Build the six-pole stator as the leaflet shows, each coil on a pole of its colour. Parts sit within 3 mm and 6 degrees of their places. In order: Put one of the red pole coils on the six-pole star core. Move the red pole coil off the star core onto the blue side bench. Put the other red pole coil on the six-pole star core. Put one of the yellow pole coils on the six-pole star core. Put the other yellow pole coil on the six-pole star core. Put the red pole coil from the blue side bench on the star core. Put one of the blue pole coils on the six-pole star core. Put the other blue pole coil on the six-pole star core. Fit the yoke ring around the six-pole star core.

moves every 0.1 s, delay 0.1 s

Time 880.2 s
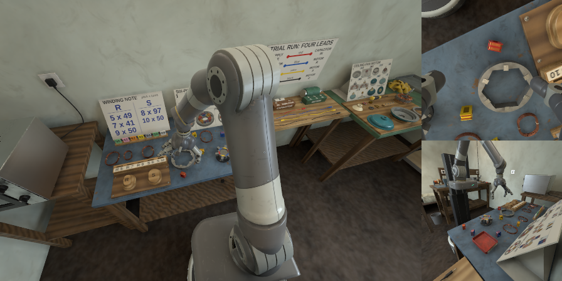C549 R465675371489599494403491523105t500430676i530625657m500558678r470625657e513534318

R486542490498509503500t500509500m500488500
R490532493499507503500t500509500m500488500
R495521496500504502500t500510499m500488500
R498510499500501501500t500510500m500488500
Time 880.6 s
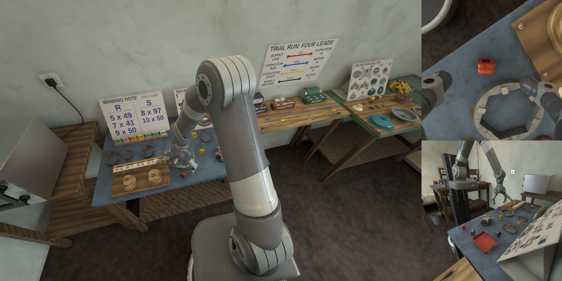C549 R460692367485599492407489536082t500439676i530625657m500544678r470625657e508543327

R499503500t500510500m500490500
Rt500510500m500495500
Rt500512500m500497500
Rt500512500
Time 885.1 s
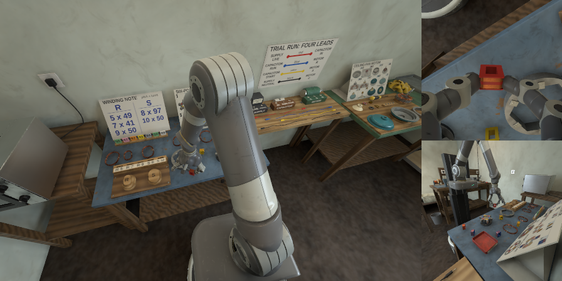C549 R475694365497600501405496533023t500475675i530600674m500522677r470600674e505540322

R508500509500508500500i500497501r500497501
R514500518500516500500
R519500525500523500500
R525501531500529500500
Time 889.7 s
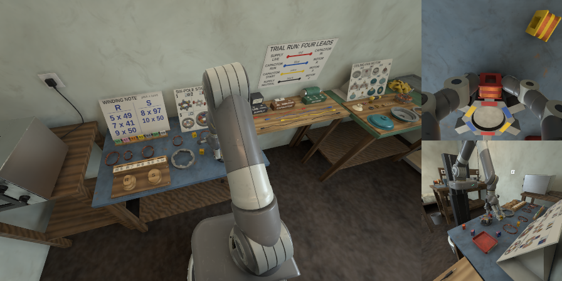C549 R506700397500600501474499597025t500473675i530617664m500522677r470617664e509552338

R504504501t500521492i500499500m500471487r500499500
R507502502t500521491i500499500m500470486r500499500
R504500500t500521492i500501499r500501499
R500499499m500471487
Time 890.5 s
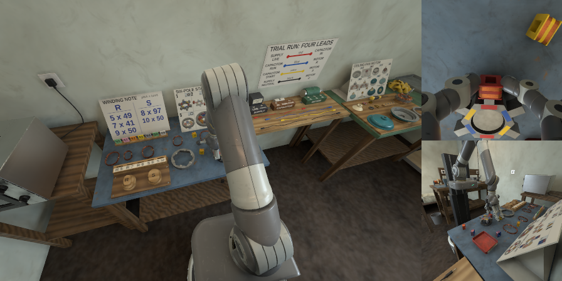C549 R506701397500600501474499597023t500474675i530603673m500521676r470603673e508552338

hold
R499499499
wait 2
R500493500
R500487500
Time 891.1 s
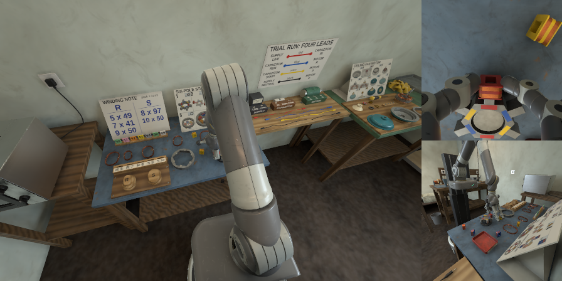C549 R506701397500600501474499597023t500474675i530603673m500521676r470603673e508552338

R501479500500501500500
R505474500
R515480500500504500500
R526491501500507500500
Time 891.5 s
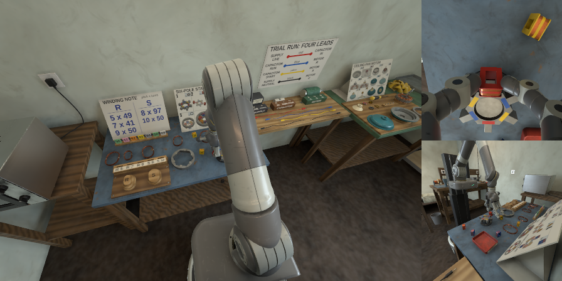C549 R507691397500600501476499597023t500475675i530603673m500521676r470603673e511546333

R537499502500510500500
R545501501500512499500t500519493i500505497m500473488r500505497
R548501500500513499500t500515495m500479492
R548501501501514500500t500510497i500503498m500485495r500503498
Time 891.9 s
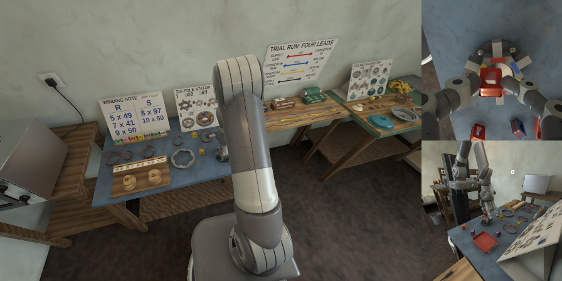C549 R522691397501600501489499599024t500475675i530603673m500521676r470603673e516545334

R549501502501514500500t500503499i500499501m500495499r500499501
R549501502501513500500t500499500i500497502m500500499r500497502
R549501502501513500500t500498500m500501500e517504506
R549501501501513500500t500500499m500499500
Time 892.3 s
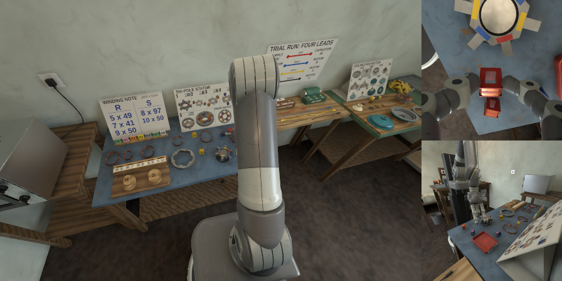C549 R544691398501600502511498599026t500473675i530605672m500523677r470605672e525546336

R544502501501512500500t500499500m500500499
R538503500501510500500t500496500i500502499m500504500r500502499
R525505500500507499500t500494501i500509494m500508501r500509494
R513506500500504499500t500494501i500511492m500508501r500511492
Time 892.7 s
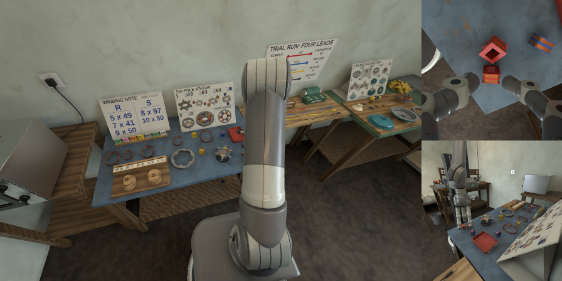C549 R563692398501600503529497596028t500472675i530604673m500524677r470604673e533548339

R504504500i500516488r500516488
Rt500497500m500503500
Rt500498500i500508493r500508493
Ri500505496r500505496
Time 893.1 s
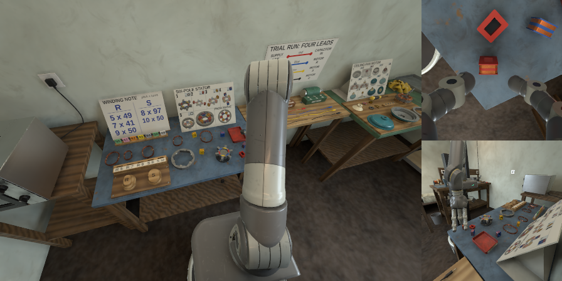C549 R567694398502600503532497595042t500467676i530617664m500531678r470617664e534549340

Ri500505496r500505496
Ri500505496r500505496
Ri500505495r500505495
R500501501
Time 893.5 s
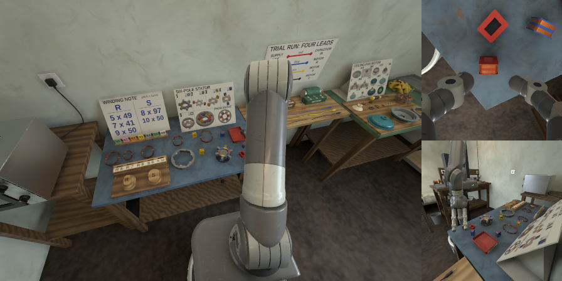C549 R567694398502600503532496595043t500466676i530622659m500532678r470622659e534549340

hold
R501500500i500505496r500505496
Ri500505496r500505496
hold
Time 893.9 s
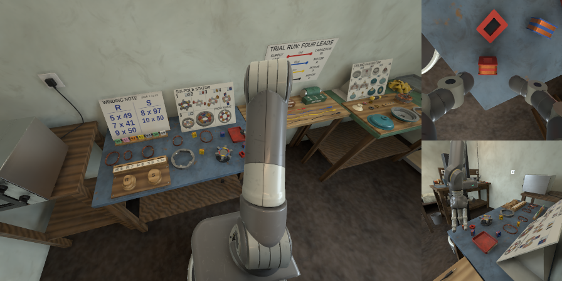C549 R567694398502600503532496595043t500465676i530621661m500532678r470621661e534549340

R500503499i500502498r500502498
R501507498500499500500
R502514498500498500500
R503522498500498500500
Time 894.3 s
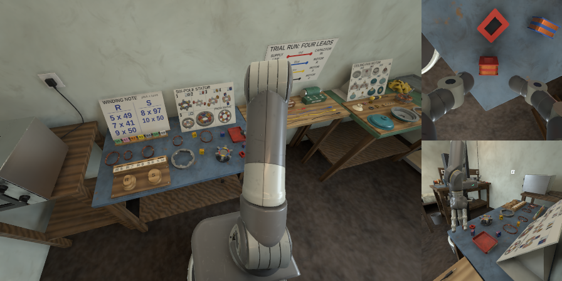C549 R567695398502600503531496595043t500465676i530624657m500532678r470624657e535550341

R503523498t500502500m500498500
R501516498t500508498i500496504m500488497r500496504
R500508499t500507500i500500499m500493500r500500499
Rt500501500i500500499m500499500r500500499
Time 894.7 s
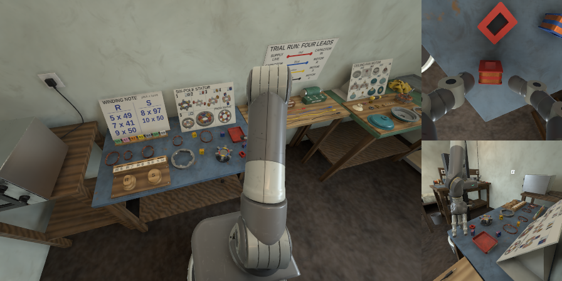C549 R568704397502600503530497595039t500467675i530624657m500529677r470624657e537555345

R500501500t500507499i500498501m500491498r500498501
Rt500516495i500495504m500477492r500495504
Rt500523492i500494505m500467486r500494505
Ri500492506m500471487r500492506
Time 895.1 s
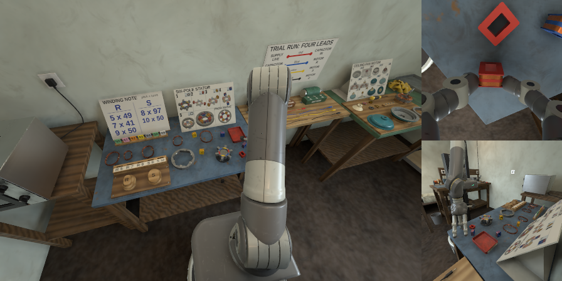C549 R568705397502600503530497595025t500473675i530621659m500521676r470621659e538555345

Rt500522492i500492506m500470487r500492506
R500497500i500492505r500492505
R500492500i500492505r500492505
R500485500i500492505m500469486r500492505
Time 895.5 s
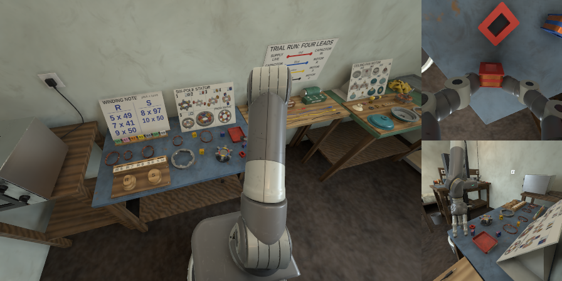C549 R568705397502600503530496595024t500475675i530612666m500521676r470612666e538555345

R500478499
R499478499i500494504r500494504
R500483500i500493504r500493504
R501490500
